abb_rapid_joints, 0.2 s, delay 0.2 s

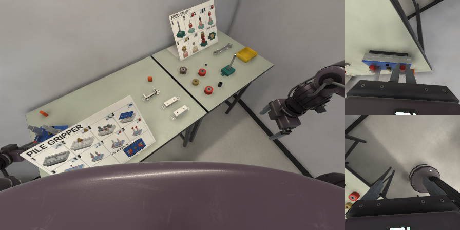R joints 122 88 -134 113 -79 -4 -156, 360 -421 193, 0 0 -100, -100 0 0, 110. L joints 47 82 -137 54 47 17 117, 324 706 56, 71 1 -71, -2 100 0, 15. Torso joints 851. Base. Camera 119 1 724, 48 -1 -88, -1 -100 0
T_ROB_R: MoveAbsJ [122.1,88.4,-133.6,113.0,-79.0,-3.6,-155.8], vmax, fine, tool0;
T_ROB_R: g_MoveTo 110.0;
T_ROB_L: MoveAbsJ [47.1,82.2,-136.9,54.1,46.7,16.9,116.8], vmax, fine, tool0;
T_ROB_L: g_MoveTo 14.5;
Set_torso [851.5];
Set_base [0.0,0.0,0.0];

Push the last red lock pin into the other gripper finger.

T_ROB_R: MoveAbsJ [122.2,88.4,-133.5,113.0,-79.2,-3.5,-155.8], vmax, fine, tool0;
T_ROB_L: MoveAbsJ [44.5,82.3,-131.6,53.8,44.3,18.2,115.4], vmax, fine, tool0;
T_ROB_L: g_MoveTo 0.0;
Set_torso [850.4];
Set_base [0.1,0.0,0.0];
